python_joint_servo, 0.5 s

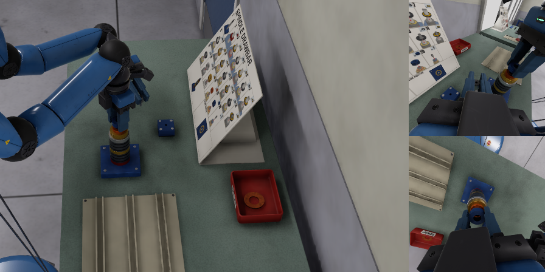R joints -45 29 75 0 -104 -167, 450 159 1027, 0 0 -100, -54 84 0, 35. L joints 34 10 76 70 -95 -96, 518 259 1019, 43 -83 -34, -89 -46 0, 14. Torso joints 845. Base. Camera 451 -1014 2175, 14 69 -71, 99 -13 6
right.servo_j([-0.793, 0.510, 1.303, -0.002, -1.812, -2.922])
right.gripper.move(0.035)
left.servo_j([0.593, 0.168, 1.325, 1.216, -1.651, -1.684])
left.gripper.move(0.014)
torso.move(0.845)
base.move(0.000, 0.000, 0.000)

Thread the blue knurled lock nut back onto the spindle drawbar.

right.servo_j([-0.793, 0.508, 1.292, -0.002, -1.799, -2.922])
right.gripper.move(0.025)
left.servo_j([0.593, 0.168, 1.324, 1.216, -1.651, -1.684])
left.gripper.move(0.000)
